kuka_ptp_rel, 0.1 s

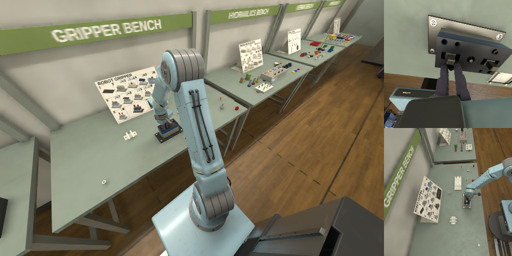R joints 17 31 12 111 -22 46 -33, 525 -66 97, 0 0 -100, 38 -93 0, 11. Torso joints 457. Base. Camera 2 135 665, 54 -42 -73, -62 -78 0

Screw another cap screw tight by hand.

PTP_REL {A1 2.21, A2 0.27, A3 2.77, A4 0.15, A5 -2.08, A6 0.20, A7 -9.03}
